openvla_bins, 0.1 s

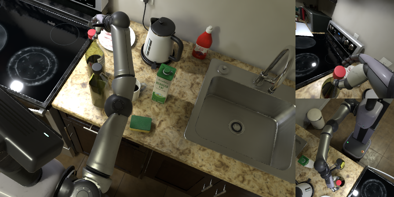R -216 -266 1095, -54 46 70, -15 -88 46, 48, tips 13 10 104, 20 70 105, 5 70 105, -8 34 55. Camera 2091, 9 -47 -88

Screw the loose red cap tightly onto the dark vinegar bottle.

128 128 128 128 127 127 130 128 130 128 128 126 128 128 126 128 128 128 128
